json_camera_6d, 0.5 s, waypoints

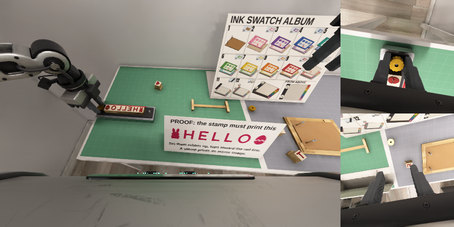R 373 -120 278, 0 52 86, 100 3 -1, 47. L -283 -26 449, 0 52 86, 14 -85 51, 25. Base. Head 0 59. Camera 417, 0 -52 -86
{"right": {"position": [0.373, -0.120, 0.278], "rotation": [0.028, -0.856, 0.517, 1.000, 0.026, -0.011], "gripper": 0.047}, "left": {"position": [-0.283, -0.026, 0.449], "rotation": [-0.991, -0.118, 0.068, 0.137, -0.847, 0.513], "gripper": 0.025}, "base": [0.000, 0.000, 0.000], "head": [0.001, 1.029]}

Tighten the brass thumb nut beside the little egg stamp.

{"right": {"position": [0.373, -0.120, 0.278], "rotation": [0.028, -0.856, 0.517, 1.000, 0.026, -0.011], "gripper": 0.047}, "left": {"position": [-0.282, -0.027, 0.450], "rotation": [-0.767, -0.550, 0.332, 0.642, -0.653, 0.402], "gripper": 0.021}, "base": [0.000, 0.000, 0.000], "head": [0.001, 1.029]}
